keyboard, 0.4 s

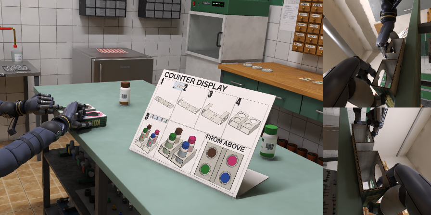R -256 471 1366, 69 33 64, -40 -57 72, 19, tips 15 22 124, 16 69 124, 6 43 74, -10 40 66, -21 39 59. L -390 473 1465, 95 13 27, -29 61 74, 19, tips 14 -23 124, 15 -71 125, 7 -43 74, -10 -40 66, -22 -39 59. Base. Camera 510, 2 29 96, 100 -6 0

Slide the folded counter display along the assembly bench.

R> d30 f2 w18 e3 x3 L> d37 w25 e4 x2 thumb 1 -1 0
